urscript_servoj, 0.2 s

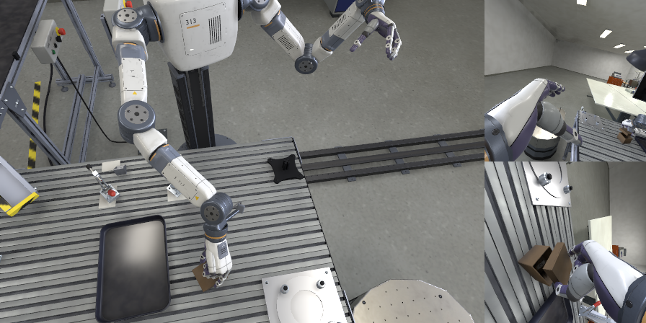R joints 78 21 -100 42 52 -55 23, 762 -315 96, -8 -53 -85, 98 10 -15, 41, tips 15 15 122, 15 95 127, 6 45 62, -10 43 55, -22 42 51. L joints 27 33 39 113 78 -88 29, 502 387 450, 41 -78 -47, -89 -23 -39, 96, tips 15 12 123, 21 -106 124, 4 -106 125, -13 -107 122, -28 -104 102. Torso joints 760. Base. Camera 990 -350 1001, -48 29 -83, 49 87 2
servoj([1.3611, 0.3683, -1.7509, 0.7393, 0.9103, -0.9542, 0.3982]) # right
rq_move(147) # right
set_thumb([0.015, 0.015, 0.122]) # right
set_index([0.015, 0.095, 0.127]) # right
set_middle([0.006, 0.045, 0.062]) # right
set_ring([-0.010, 0.043, 0.055]) # right
set_little([-0.022, 0.042, 0.051]) # right
servoj([0.4730, 0.5680, 0.6861, 1.9686, 1.3626, -1.5376, 0.4991]) # left
rq_move(0) # left
set_thumb([0.015, 0.012, 0.123]) # left
set_index([0.021, -0.106, 0.124]) # left
set_middle([0.004, -0.106, 0.125]) # left
set_ring([-0.013, -0.107, 0.122]) # left
set_little([-0.028, -0.104, 0.102]) # left
set_torso([0.760])
set_base([0.000, 0.000, 0.0000])

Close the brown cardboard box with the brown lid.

servoj([1.3557, 0.3796, -1.7445, 0.7492, 0.9087, -0.9565, 0.4274]) # right
rq_move(187) # right
set_thumb([0.015, 0.023, 0.119]) # right
set_index([0.016, 0.078, 0.128]) # right
set_ring([-0.011, 0.042, 0.056]) # right
set_little([-0.022, 0.042, 0.050]) # right
servoj([0.4731, 0.5678, 0.6858, 1.9698, 1.3624, -1.5377, 0.5001]) # left
set_base([0.000, 0.000, -0.0001])
